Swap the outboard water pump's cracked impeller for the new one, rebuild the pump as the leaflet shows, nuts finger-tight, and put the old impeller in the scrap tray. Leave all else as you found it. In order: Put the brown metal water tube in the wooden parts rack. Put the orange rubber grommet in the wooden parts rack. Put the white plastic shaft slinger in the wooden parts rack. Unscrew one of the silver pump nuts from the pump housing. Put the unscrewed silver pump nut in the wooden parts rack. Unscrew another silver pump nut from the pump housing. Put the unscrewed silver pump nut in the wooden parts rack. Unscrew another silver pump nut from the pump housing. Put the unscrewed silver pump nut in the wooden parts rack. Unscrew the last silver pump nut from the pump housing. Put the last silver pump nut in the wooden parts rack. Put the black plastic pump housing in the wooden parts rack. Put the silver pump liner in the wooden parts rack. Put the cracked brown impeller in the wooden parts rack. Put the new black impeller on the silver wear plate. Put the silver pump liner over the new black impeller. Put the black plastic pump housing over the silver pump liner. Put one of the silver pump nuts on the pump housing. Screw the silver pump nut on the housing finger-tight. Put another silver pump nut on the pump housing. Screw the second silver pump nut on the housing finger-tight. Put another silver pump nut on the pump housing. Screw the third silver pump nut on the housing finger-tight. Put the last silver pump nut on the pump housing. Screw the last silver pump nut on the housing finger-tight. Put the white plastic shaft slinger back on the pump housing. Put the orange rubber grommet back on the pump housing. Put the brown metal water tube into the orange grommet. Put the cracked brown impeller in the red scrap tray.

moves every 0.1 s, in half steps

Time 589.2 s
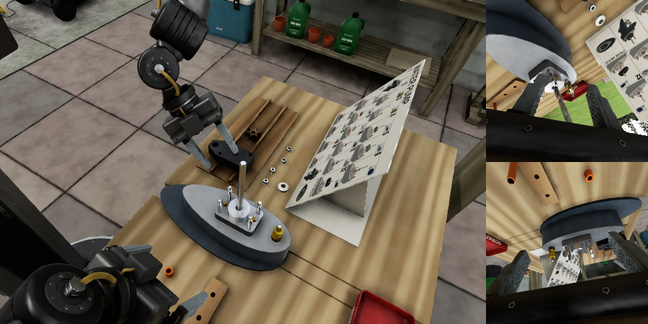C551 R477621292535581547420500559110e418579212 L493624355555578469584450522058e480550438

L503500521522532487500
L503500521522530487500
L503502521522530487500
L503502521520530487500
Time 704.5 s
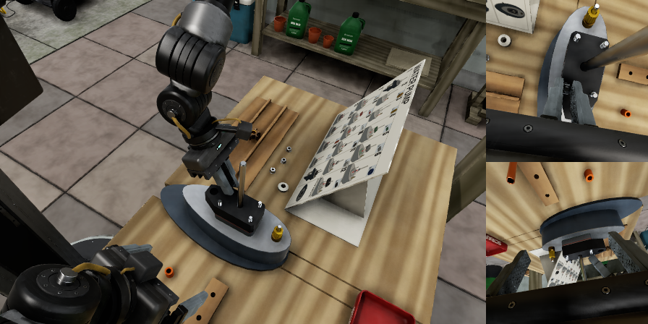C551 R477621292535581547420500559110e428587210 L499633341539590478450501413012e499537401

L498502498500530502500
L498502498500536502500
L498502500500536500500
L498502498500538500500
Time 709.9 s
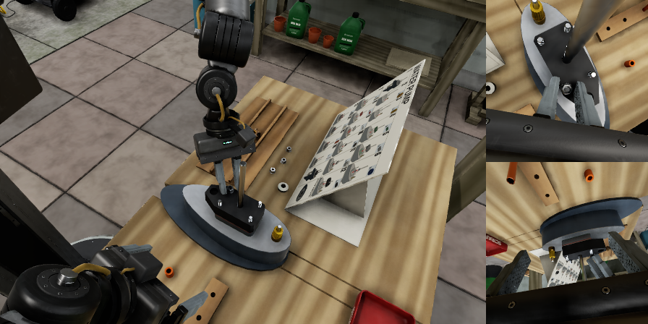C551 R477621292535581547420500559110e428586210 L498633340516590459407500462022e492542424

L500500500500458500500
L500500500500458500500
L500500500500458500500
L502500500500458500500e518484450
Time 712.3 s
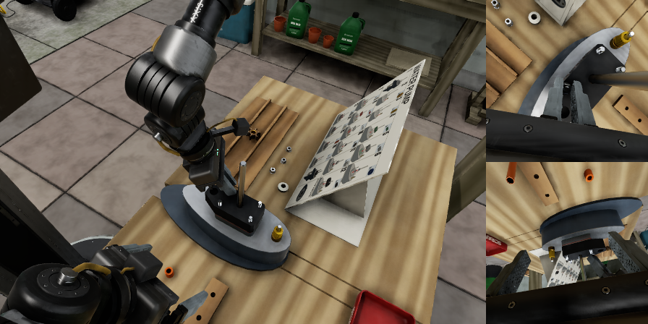C551 R477621292535581547420500559110e428586210 L499633341544590500501500400012e499533377

L500500498500514500500
L500500498500528500500
L501500496500536500500
L501500496500538500500
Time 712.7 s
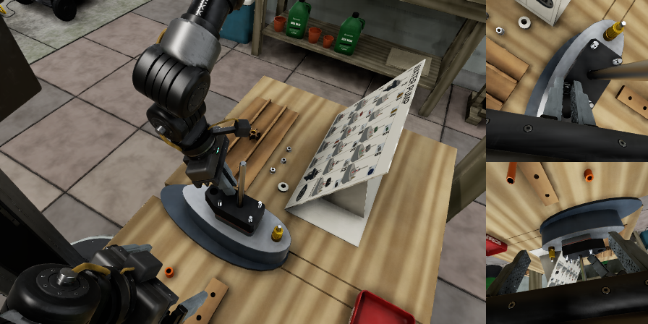C551 R477621292535581547420500559110e428586210 L499633341543590493482500402012e499534383

L501500496498538500500
L501500496498538500500
L499500496500540500500
L498500498500536500500
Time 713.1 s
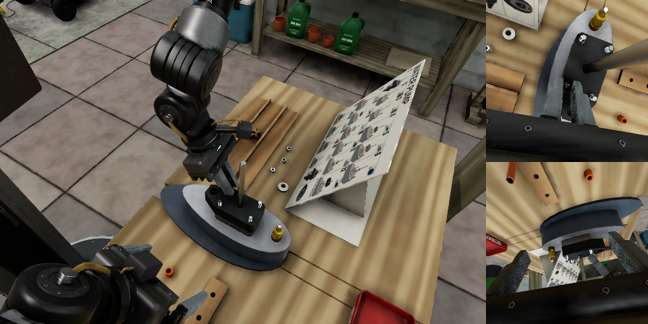C551 R477621292535581547420500559110e428586210 L499633341540590482458500409012e499536396

L498500498500524500500
hold
hold
hold
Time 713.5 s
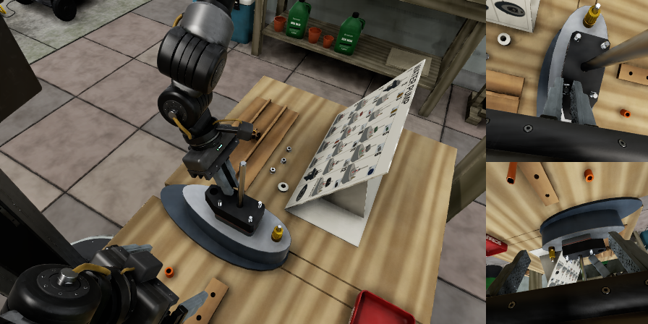C551 R477621292535581547420500559110e428586210 L499633341538590479452500412012e499538401

hold
L498500500500512500500
L498500500500520500500
L498500500500518500500
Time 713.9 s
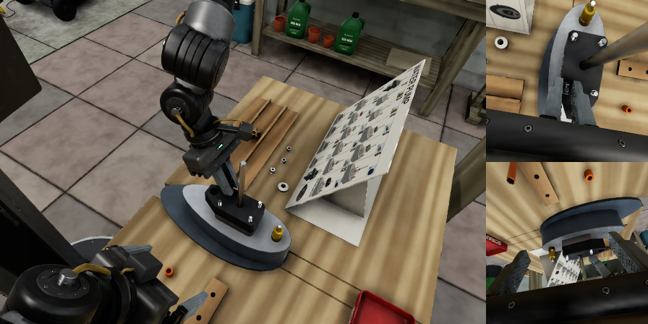C551 R477621292535581547420500559110e428586210 L499633341537590476445500416013e498539405

hold
hold
hold
L498500500500500500515
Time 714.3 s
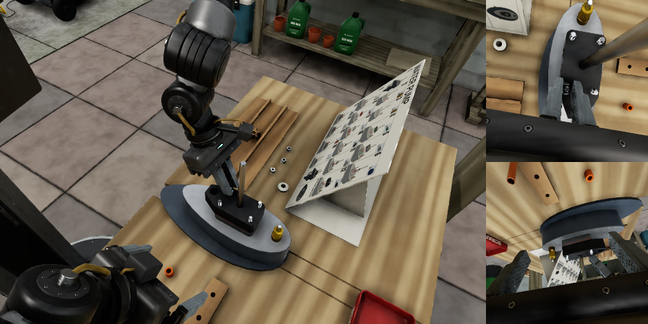C551 R477621292535581547420500559110e428586210 L499633341536590475444500417013e498539407

L498500500500500500510
hold
hold
hold
hold
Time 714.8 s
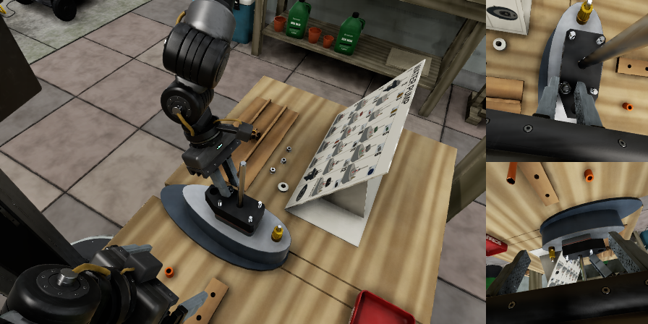C551 R477621292535581547420500559110e428586210 L499633341536590475444500417023e498539406

hold
hold
L500482502
L499466508e495464505
L507456521500498500500
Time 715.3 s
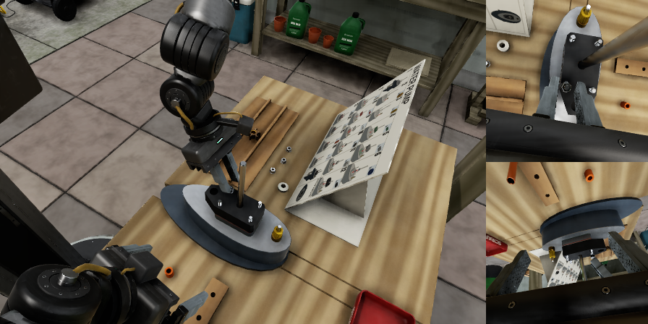C551 R477621292535581547420500559110e428586210 L499629342536590475444500417023e498536407

L514462539
L530474555500498500500
L540494567500498500500
L546510572500496500500
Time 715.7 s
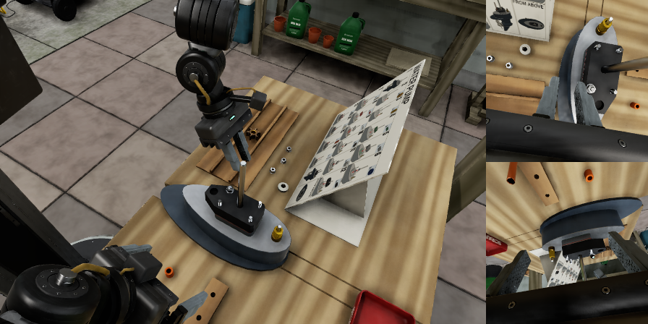C551 R477621292535581547420500559110e428586210 L505625353537590476445500416023e493533421

L546522568
L547530560e470526564
L548536554500498500500
L547542550500496500500
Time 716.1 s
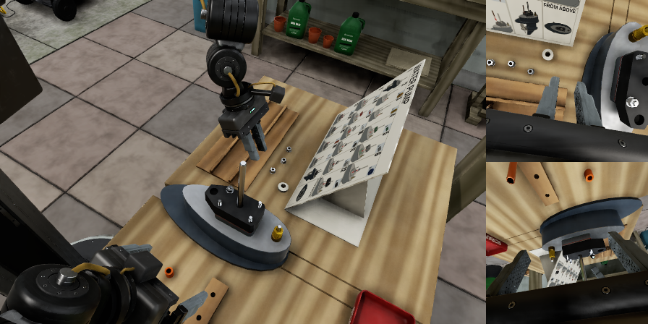C551 R477621292535581547420500559110e428586210 L515631365537590477447500415023e487538435

L545548549
L541554547500496498500
L540560543
L535566538500496500500
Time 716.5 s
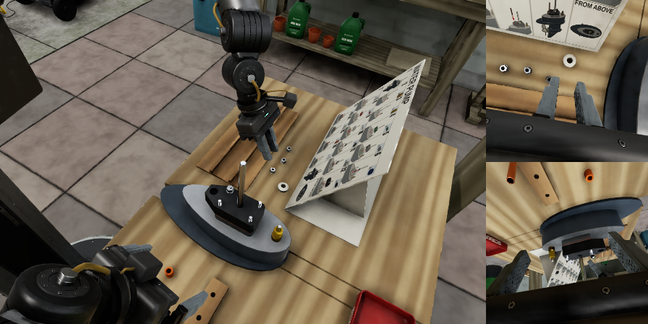C551 R477621292535581547420500559110e428586210 L524643374538590478449500414023e483546440

L527568533e498534500
L518568525500498500500
L512566516500498498500
L505554509e496544497
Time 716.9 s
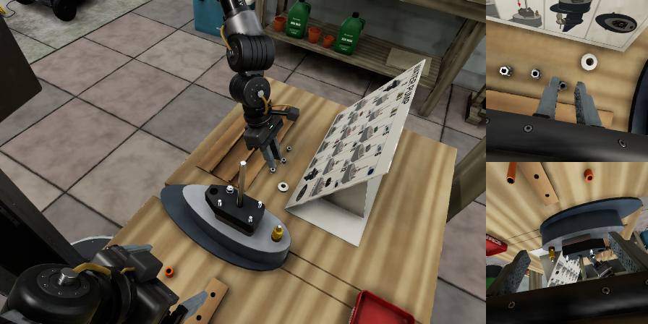C551 R477621292535581547420500559110e428586210 L528657379538590479450500413023e484553439

L501540504498498500500
L499522504
hold
hold
hold
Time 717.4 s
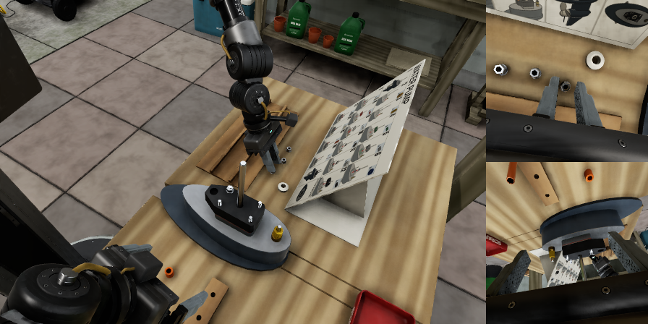C551 R477621292535581547420500559110e428586210 L528661379538590478451500413023e483558440

L502506500
L502514500
L502518498
L500516498
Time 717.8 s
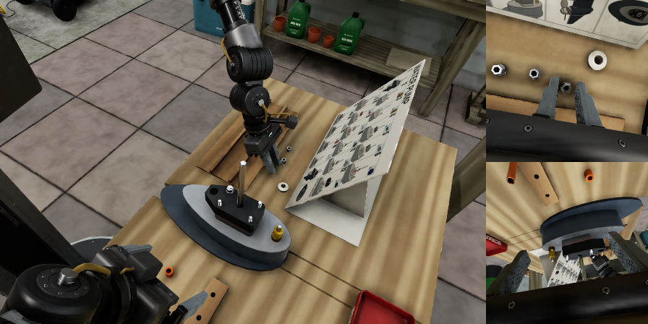C551 R477621292535581547420500559110e428586210 L528663379538590478451500413023e483559439

L500510498
hold
hold
hold
L498502500
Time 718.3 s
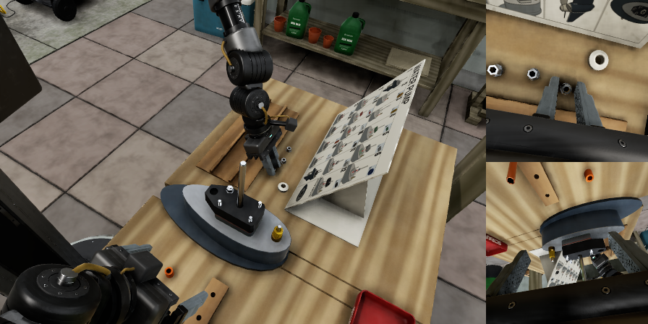C551 R477621292535581547420500559110e428586210 L528664379538590478451500413023e483560438

L498504502500500500477
hold
hold
hold
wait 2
